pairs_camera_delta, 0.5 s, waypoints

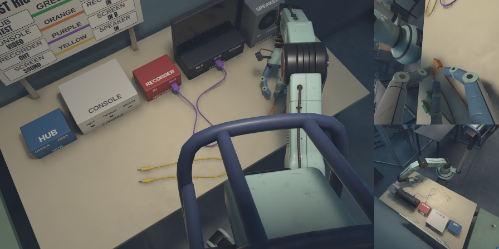R 298 -106 1209, -11 97 23, 11 -22 97, 27, tips 0 -21 147, 19 11 147, -19 10 147. Base. Camera 1113, -2 -43 -90

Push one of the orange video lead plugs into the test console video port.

position x=-8 y=+56 z=+13 rotation rx=-0.2 ry=+0.2 rz=-0.7 grip=-1 thumb thumb_x=+0 thumb_y=-1 thumb_z=+0 index index_x=+0 index_y=+0 index_z=-1 middle middle_x=+0 middle_y=+0 middle_z=+0 | base forward=+0 left=+0 turn_left=+0.0
